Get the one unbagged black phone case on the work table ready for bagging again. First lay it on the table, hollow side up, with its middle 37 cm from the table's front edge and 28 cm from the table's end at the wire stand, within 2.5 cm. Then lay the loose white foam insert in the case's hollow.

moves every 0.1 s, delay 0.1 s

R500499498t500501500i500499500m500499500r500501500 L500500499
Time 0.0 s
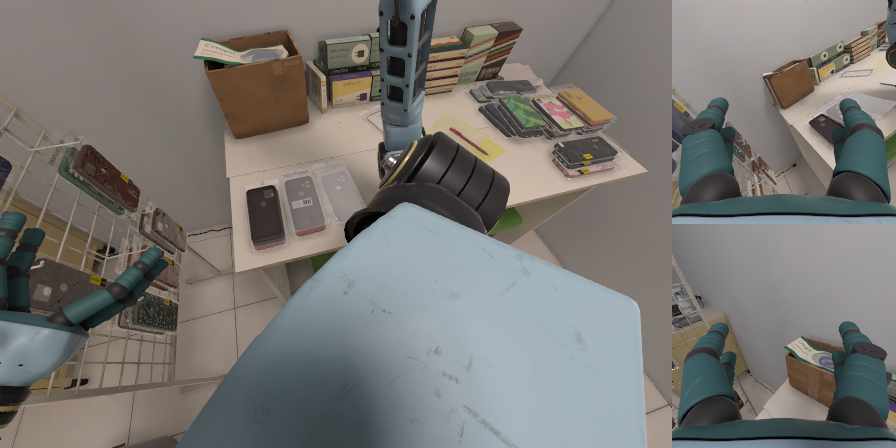C560 R472520370418507557557510581112t519434631i519566631m481566631r481434631e531591336 L427564276511507599591539487112t519566631i519434631m481434631r481566631e445613171

R495506501499502498500t500512500i500488500m500488500r500512500
R487517505497505495500
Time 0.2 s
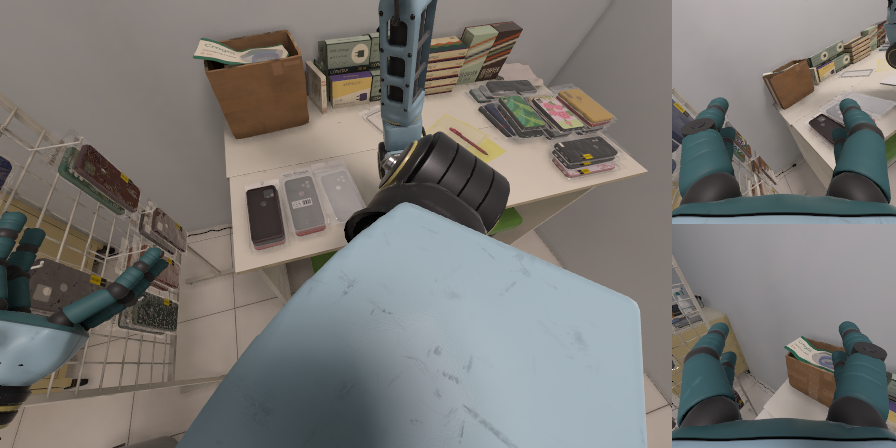C560 R471520371418508557558510581108t519438632i519563632m481563632r481437632e531591336 L427564276511507599591539487112t519566631i519434631m481434631r481566631e445613172

R479530508495508491500t500510499i500489499m500489499r500511499
R473541509493510489500t500504501i500493501m500493501r500507501
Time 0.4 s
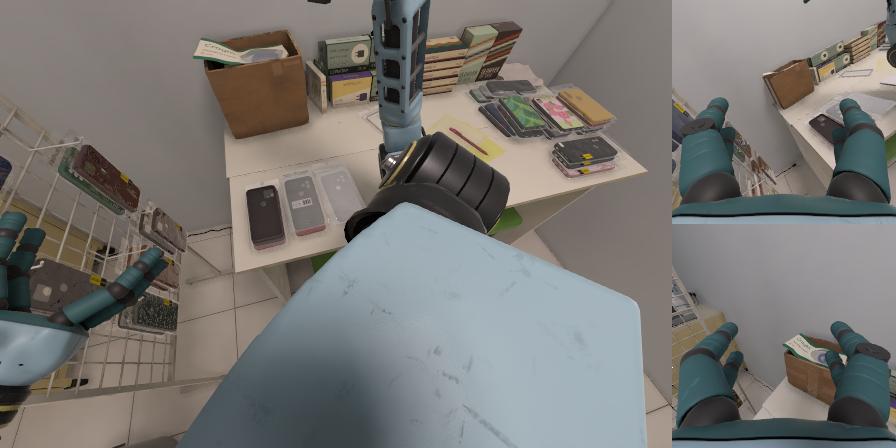C560 R468525372421513560561510578092t519446631i519554631m481554631r481446631e532591336 L426565276511507599591539487112t519566631i519434631m481434631r481566631e445613172

R471548507492511487500t500517501i500474501m500474501r500526501
R471553503491512487500t500507501i500490501m500490501r500510501e505499499 L501499498
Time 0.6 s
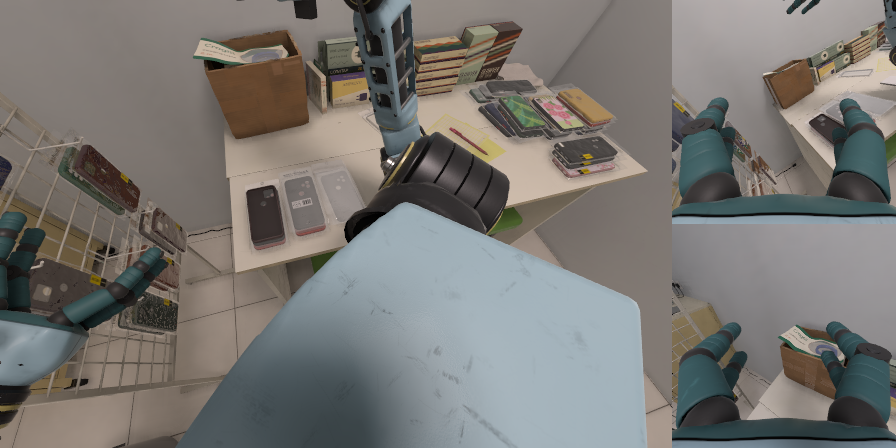C560 R463533374426521564567509574079t519451632i519547633m481547633r481453633e534591336 L426565276511507599591539487112t519566631i519434631m481434631r481566631e445613172

R473555497490512487500t500516499i500477498m500477498r500523498e502498501
R475557491489512487500t500491498i500513498m500513498r500487498e507491505
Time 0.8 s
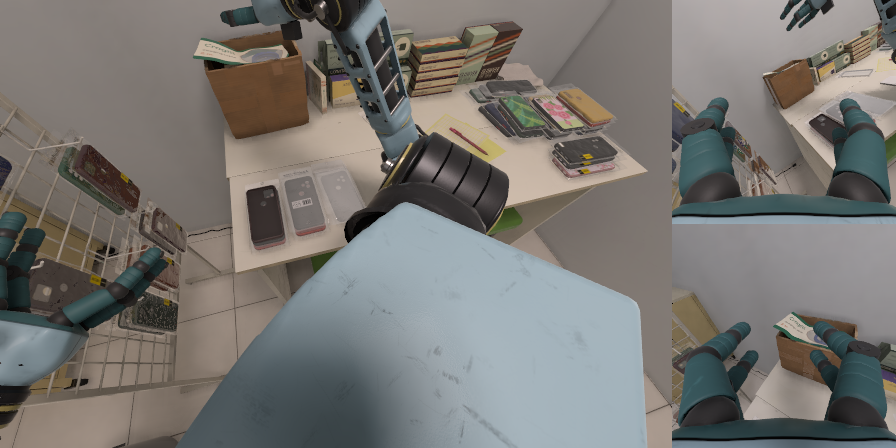C560 R458542374433530568572507569062t519459632i519537633m481537633r481463633e535591335 L427564276511507599591539487112t519566631i519434631m481434631r481566631e446613171

R479557485488512488500t500490499e515478512
R482557480488512488500e519465519
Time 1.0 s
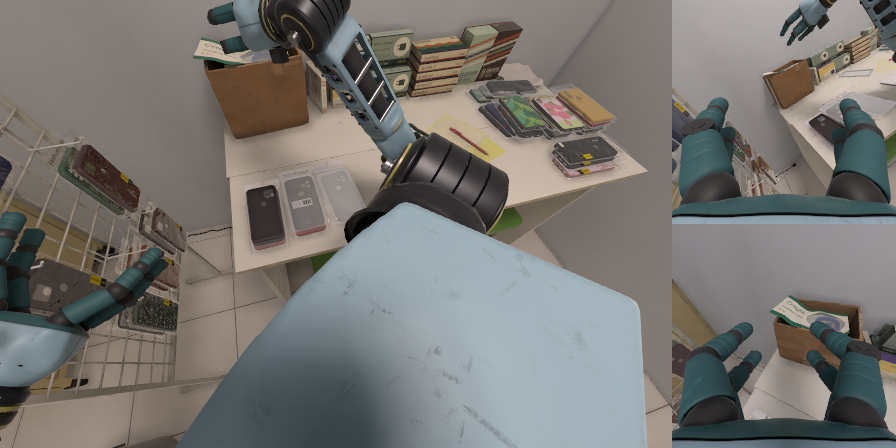C560 R454552372440539570578506563075t519453631i519544632m481544632r481456632e537588337 L427564276511507599591539487112t519566631i519434631m481434631r481566631e446613171

R486556475488512489500e515458522
R489555471488511489500e505459522
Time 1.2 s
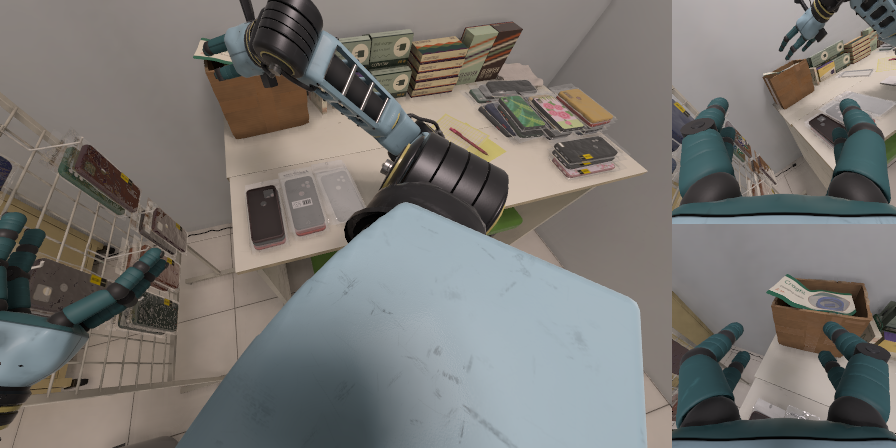C560 R451562369448548571582505557085t519449631i519551631m481551631r481449631e540582341 L427564276511507599591539487112t519566631i519434631m481434631r481566631e446613171

R493554468487511490500t500499500i500501500m500501500r500499500e494469518
R496552465487510491500e483483512
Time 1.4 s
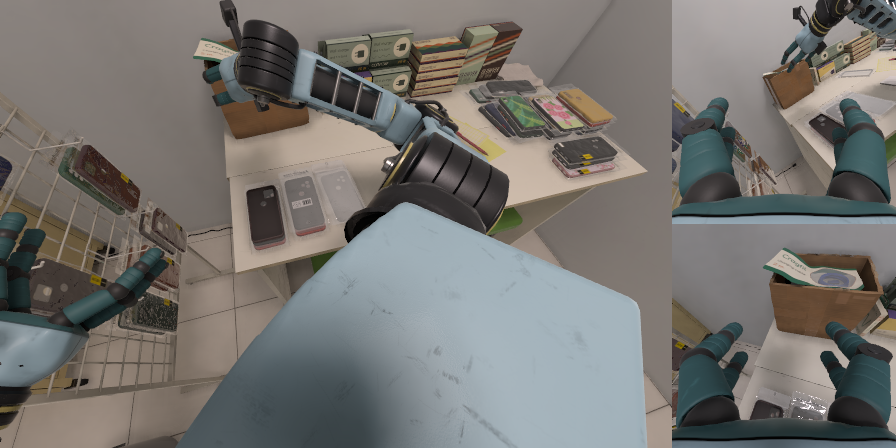C560 R450572364456555571586503551086t519449631i519551631m481551631r481449631e540575344 L427564276511507599591539487112t519566631i519434631m481434631r481566631e446613171

R498550462487510492500e477494508
R500548459487509492500e474501504
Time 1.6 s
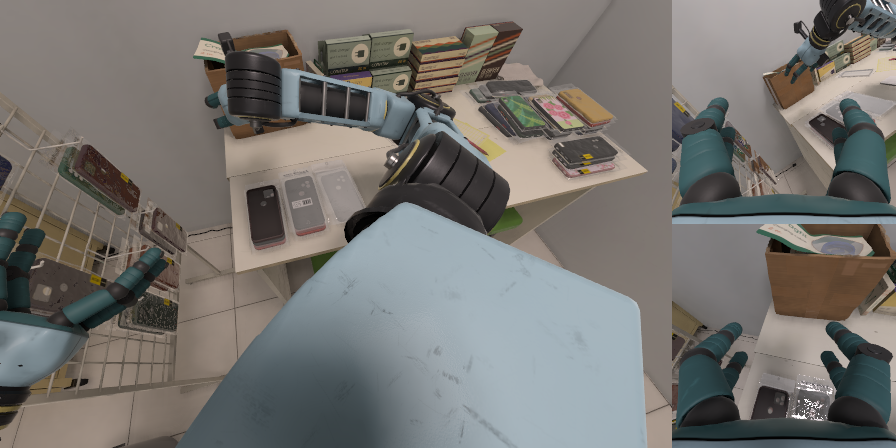C560 R450581358463562569589503545087t519448631i519552631m481552631r481448631e536574345 L427564276511507599591539487112t519566631i519434631m481434631r481566631e446613172

R502546456487509493500e473503502
R504544454487509493500e473504501
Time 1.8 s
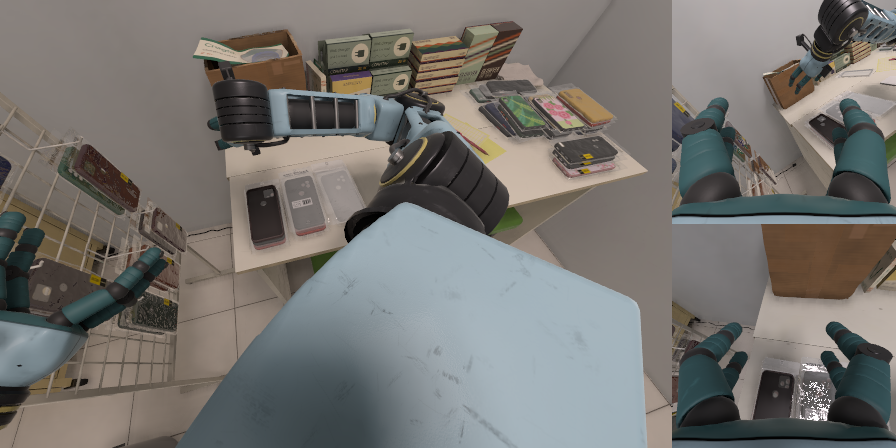C560 R450589350470568566592502539087t519448631i519552631m481552631r481448631e532575346 L427564276511507599591539487112t519566631i519434631m481434631r481566631e446613171

R505541454488508494500e474504500
R506537456489507495500e475501500
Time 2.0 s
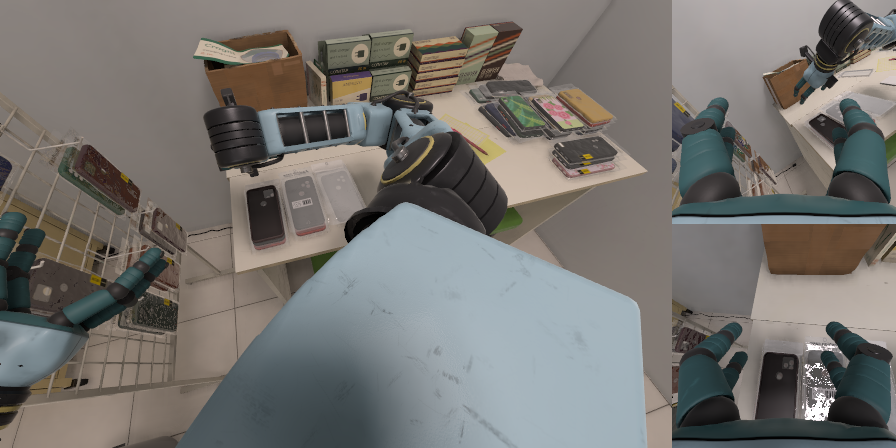C559 R451597343476574563594501534087t519448631i519552631m481552631r481448631e527575346 L427564276511507599591539487112t519566631i519434631m481434631r481566631e446613171

R506531460490507495500e478496503
R506526465491506496500e480492504
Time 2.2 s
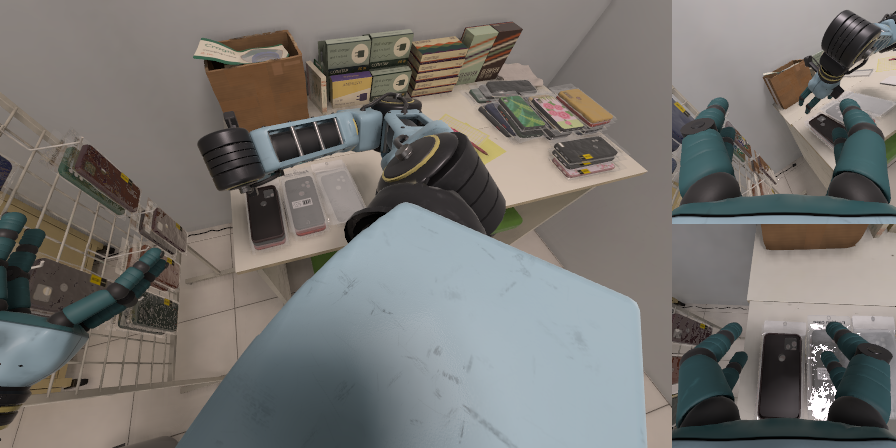C559 R452603336480578560595501530087t519448631i519552631m481552631r481448631e524575346 L427564276511507599591539487112t519566631i519434631m481434631r481566631e446613171

R505518474493504497500e485492503
R503510485
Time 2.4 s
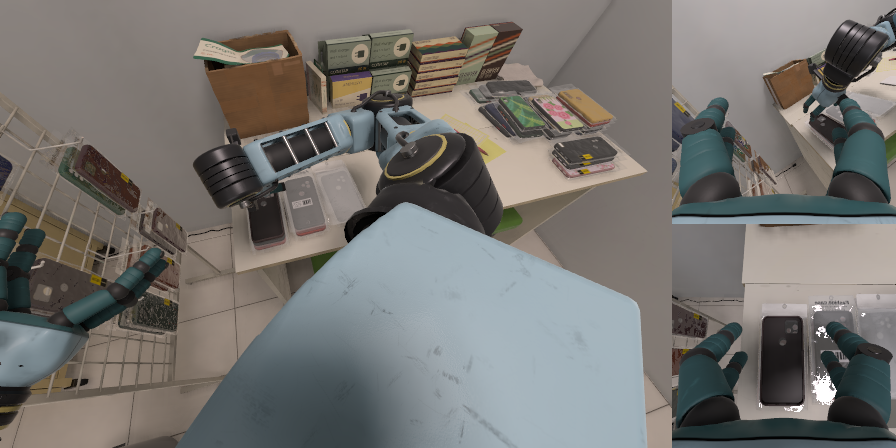C559 R453606331484580557596500527087t519448631i519552631m481552631r481448631e521574347 L427564276511507599591539487112t519566631i519434631m481434631r481566631e446613171

hold
hold
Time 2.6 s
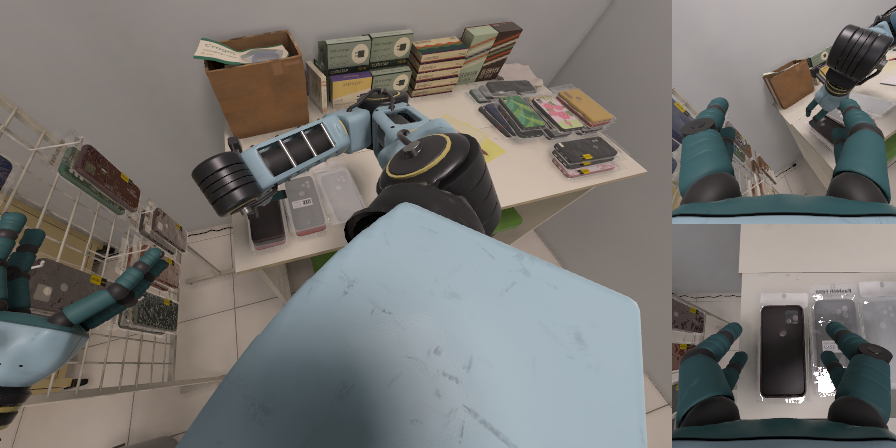C559 R454607329485581556596500527087t519448631i519552631m481552631r481448631e520573347 L427564276511507599591539487112t519566631i519434631m481434631r481566631e446613171

R501500499499500500500
hold
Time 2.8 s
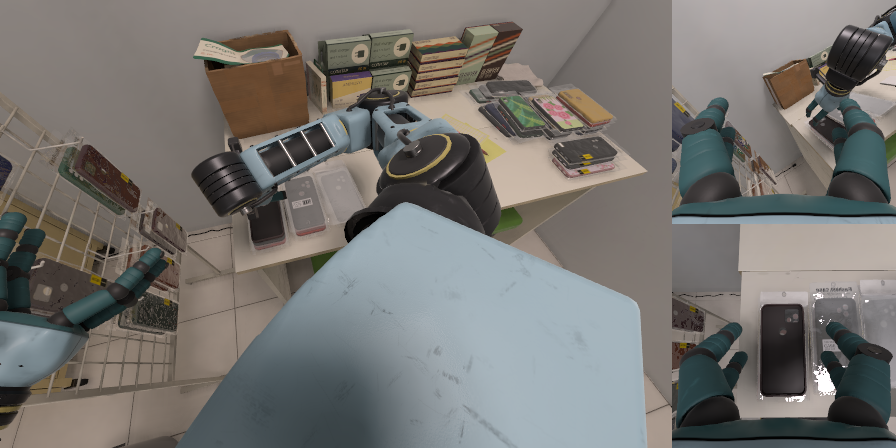C559 R454608329485582556596500527087t519448631i519552631m481552631r481448631e520573347 L427564276511507599591539487112t519566631i519434631m481434631r481566631e446613171

R500501500
R498509504e503496502
R496519508500499500500e504493503
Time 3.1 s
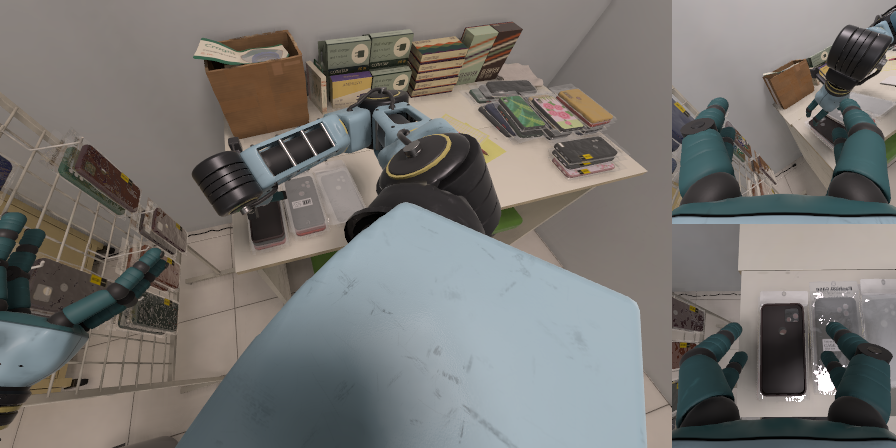C559 R454608329485582555596500527087t519448631i519552631m481552631r481448631e520573347 L427564276511507599591539487112t519566631i519434631m481434631r481566631e446613171

R496526508e504492503
R498527505e503494502
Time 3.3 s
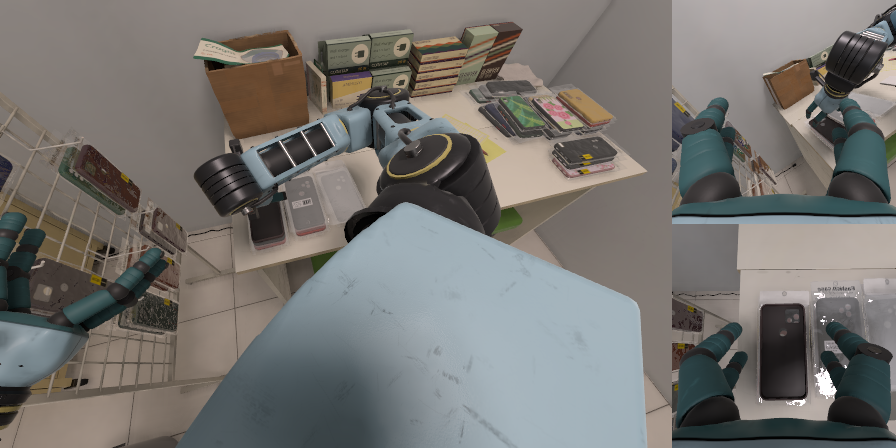C559 R453612331485582555596500527087t519448631i519552631m481552631r481448631e521572348 L427564276511507599591539487112t519566631i519434631m481434631r481566631e446613172

R499524502
R500521499
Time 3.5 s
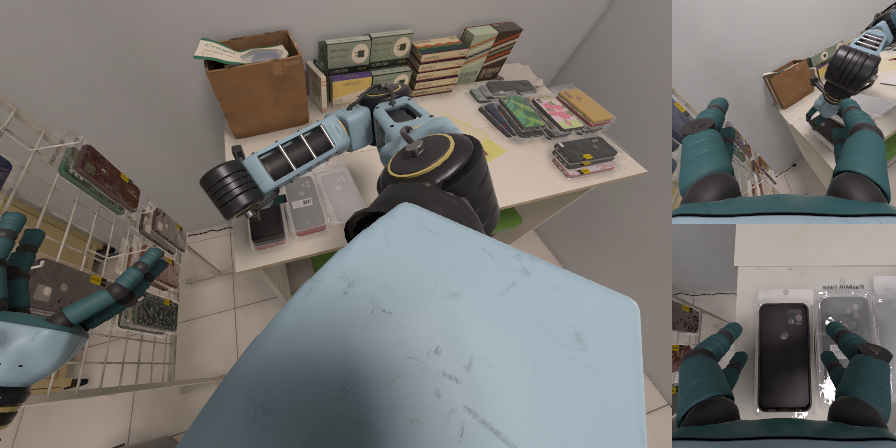C560 R452617332485582555596499527087t519448631i519552631m481552631r481448631e521571348 L427565276511507599591539487112t519566631i519434631m481434631r481566631e446613171

R500516499
R501512499
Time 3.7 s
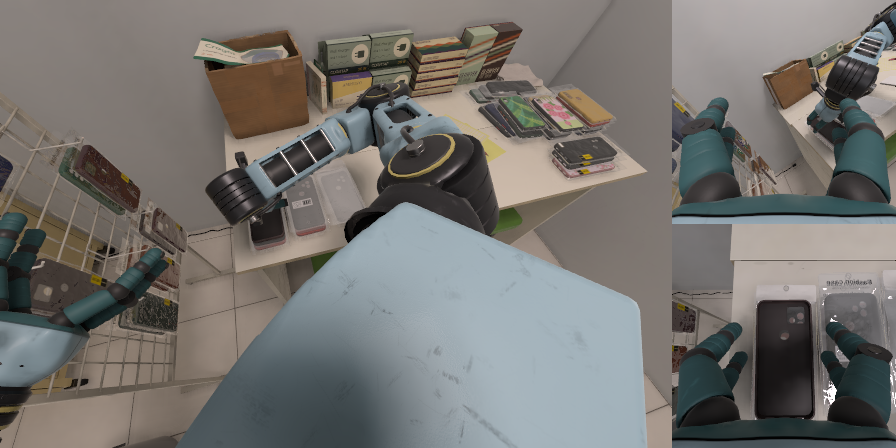C559 R452620332485582555596500527087t519448631i519552631m481552631r481448631e521572347 L427565276511507599591539487112t519566631i519434631m481434631r481566631e446613171

R501507499
R501503499
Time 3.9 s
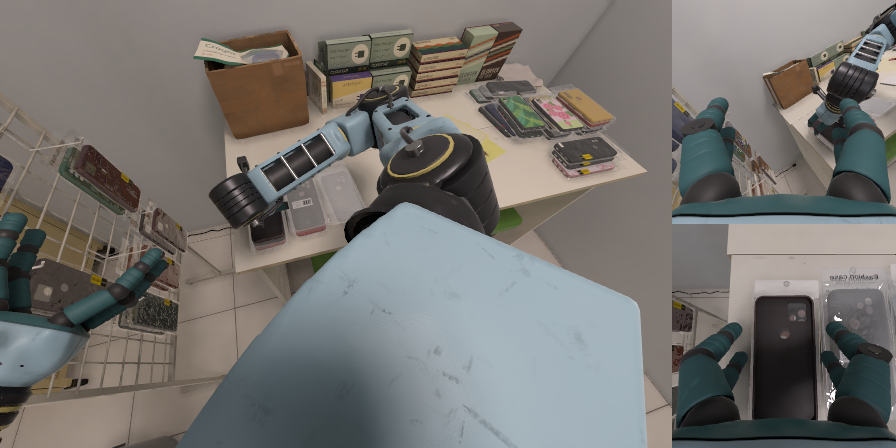C559 R452622332484582555596500528087t519448631i519552631m481552631r481448631e522573347 L427565276511507599591539487112t519566631i519434631m481434631r481566631e446613171

hold
hold
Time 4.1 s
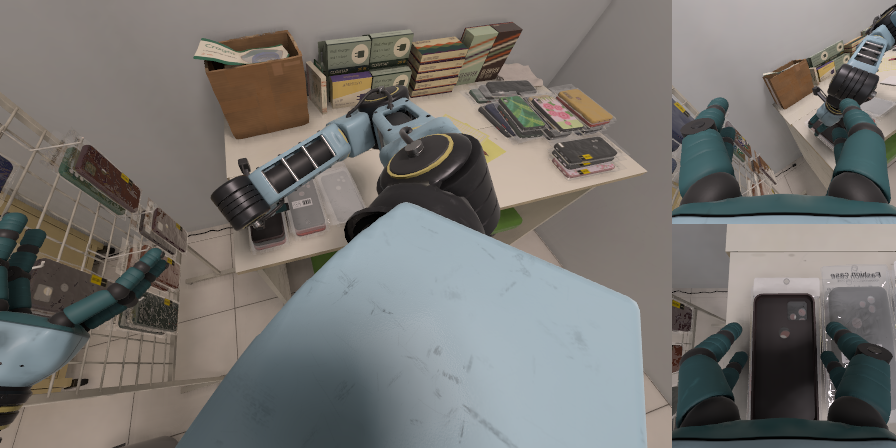C559 R452623332484582555596500528087t519448631i519552631m481552631r481448631e522573347 L427565276511507599591539487112t519566631i519434631m481434631r481566631e446613171

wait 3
R501499499
hold
hold
Rt500504500i500495500m500495500r500505500
hold
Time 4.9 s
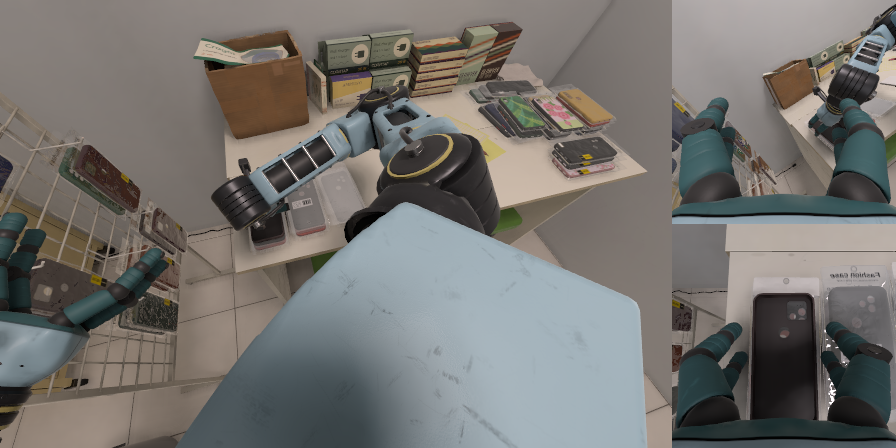C559 R452623332484582555596500528085t519449631i519551631m481551631r481449631e522573347 L427565276511507599591539487112t519566631i519434631m481434631r481566631e446613171

R500499499t500504500i500495500m500495500r500505500
Rt500504500i500495500m500495500r500505500
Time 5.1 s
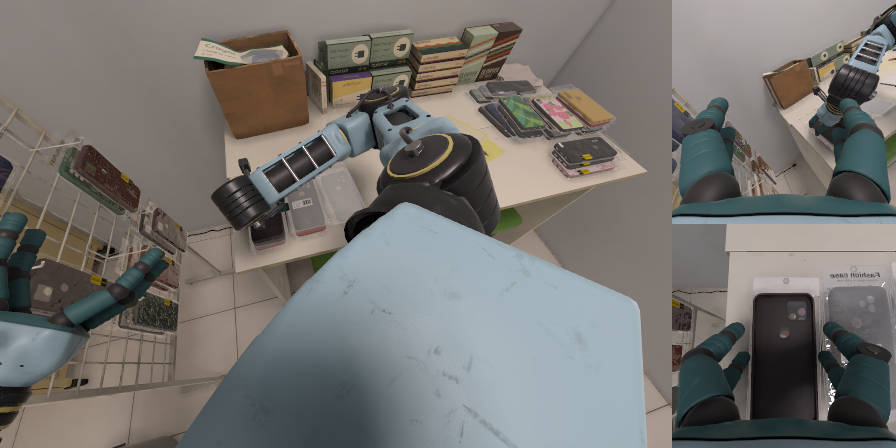C559 R452623332484582555596500528079t519452631i519547631m481547631r481453631e522573347 L427565276511507599591539487112t519566631i519434631m481434631r481566631e446613171

Rt500504500i500496500m500496500r500504500
Rt500501500i500498500
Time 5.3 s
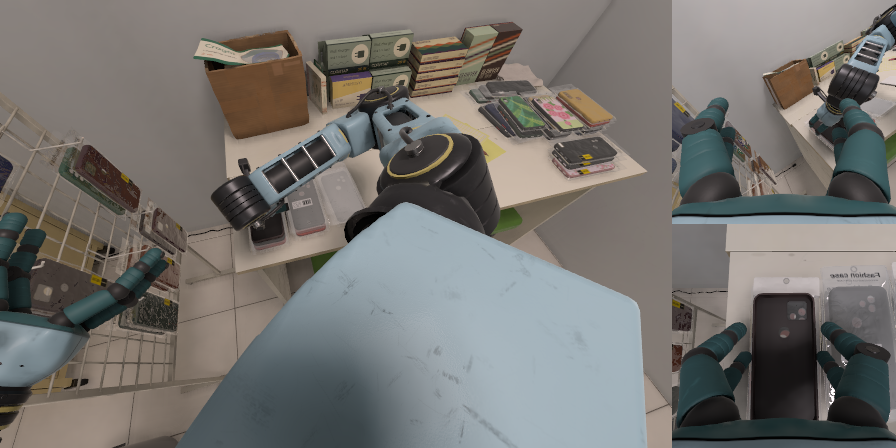C559 R452623332484582555596500528073t519455631i519544631m481546631r481454631e522573347 L427565276511507599591539487112t519566631i519434631m481434631r481566631e446613171

Ri500499500
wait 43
R501498499
R501493499
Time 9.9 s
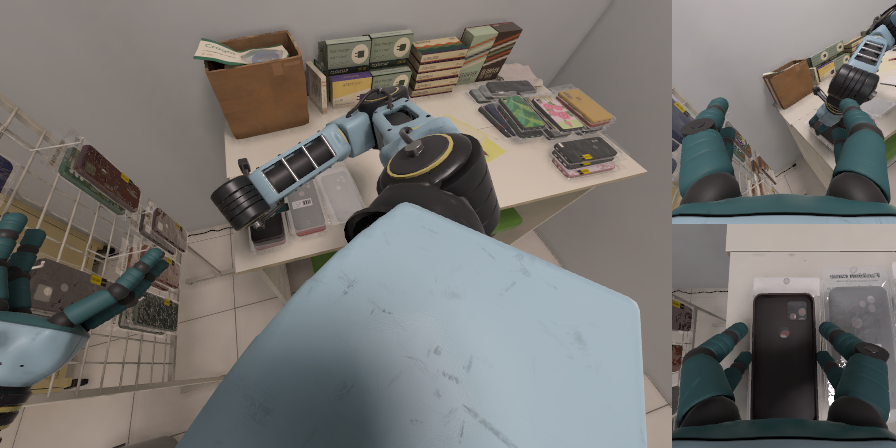C559 R452622332484582555596500528073t519455631i519544631m481546631r481454631e522573347 L427565276511507599591539487112t519566631i519434631m481434631r481566631e446613171

R501487500
R500481500
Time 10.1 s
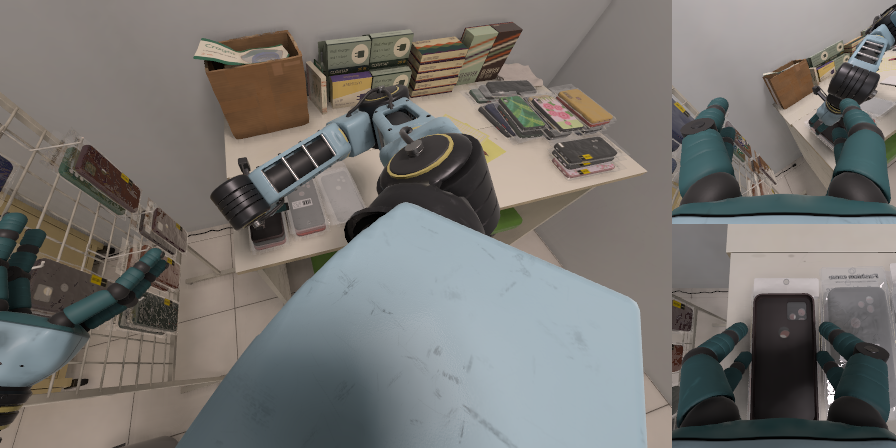C560 R452621332484582555596500528073t519455631i519544631m481546631r481454631e522572348 L427565276511507599591539487112t519566631i519434631m481434631r481566631e446613171

R500480499
R500485499
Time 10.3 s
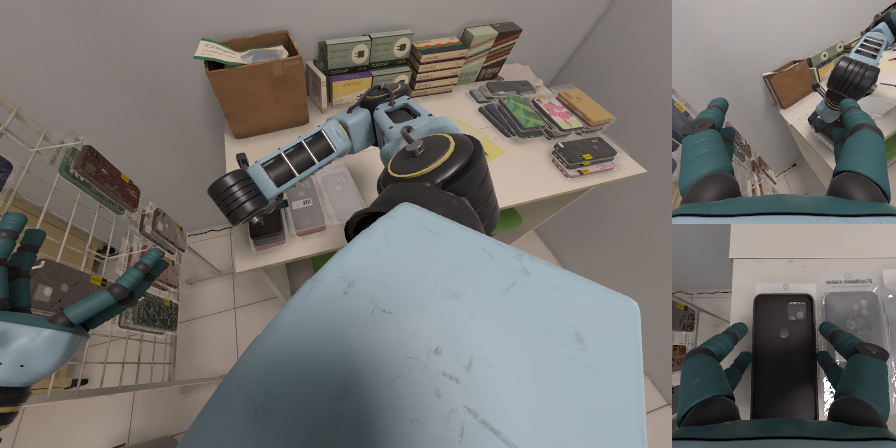C560 R452617332484582555596500528073t519455631i519544631m481546631r481454631e521571348 L427565276511507599591539487112t519566631i519434631m481434631r481566631e446613171

hold
hold
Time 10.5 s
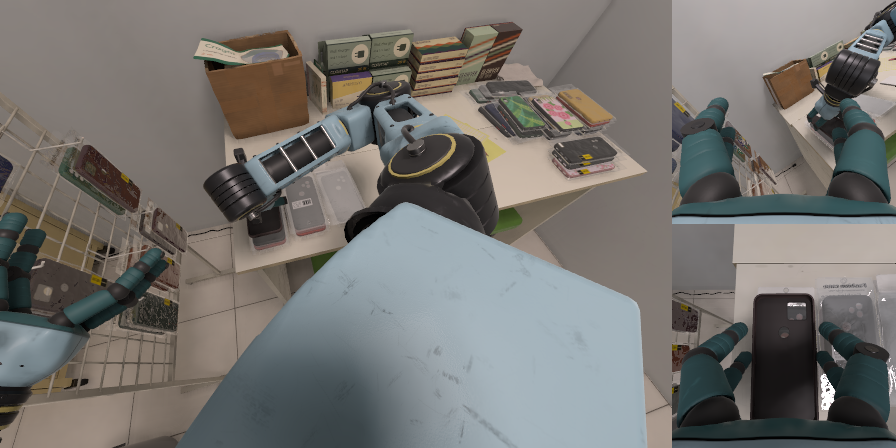C559 R452616332484582555596500528073t519455631i519544631m481546631r481454631e521570348 L427565276511507599591539487112t519566631i519434631m481434631r481566631e446613171

hold
R501499501
R506499511
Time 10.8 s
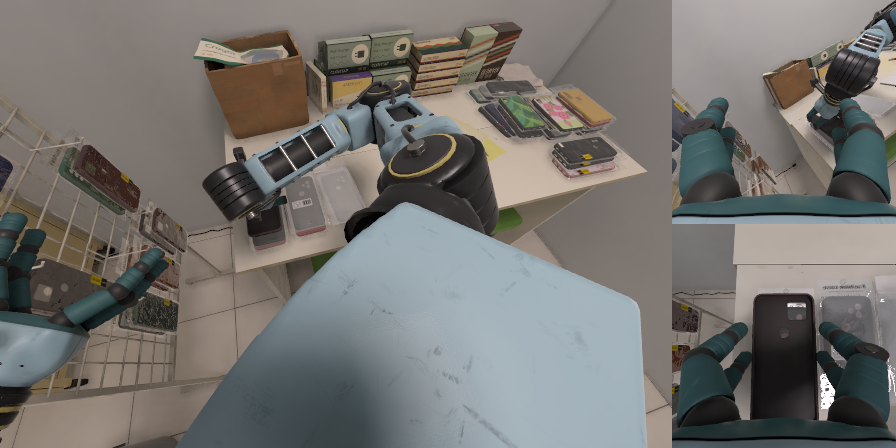C560 R452616332484582555596500528073t519455631i519544631m481546631r481454631e521570348 L427565276511507599591539487112t519566631i519434631m481434631r481566631e446613171

R512499523
R518499538
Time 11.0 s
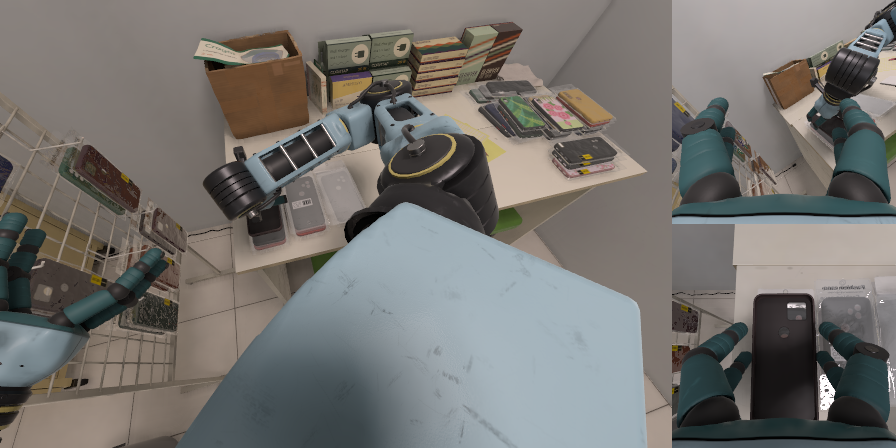C559 R453616334484582555596500528073t519455631i519544631m481546631r481454631e525569349 L427565276511507599591539487112t519566631i519434631m481434631r481566631e446613171

R523499548
R526499555
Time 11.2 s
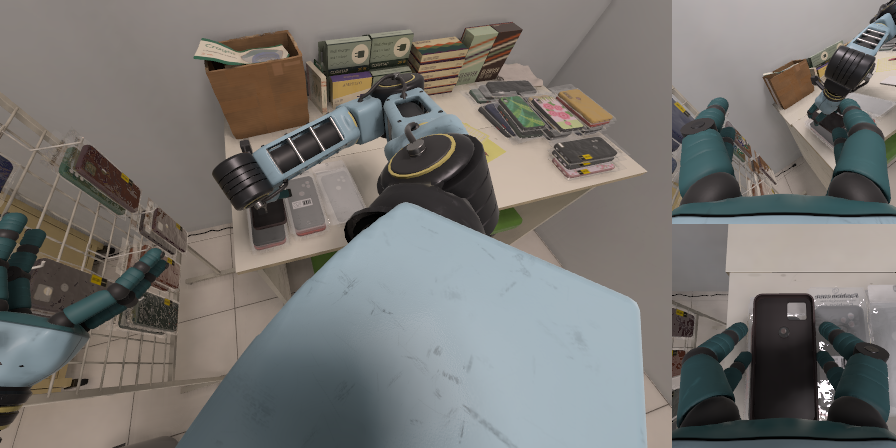C559 R456616341484582555596500528073t519454631i519544631m481546631r481454631e532564349 L427565276511507599591539487112t519566631i519434631m481434631r481566631e446613171

R528499558
R528498560
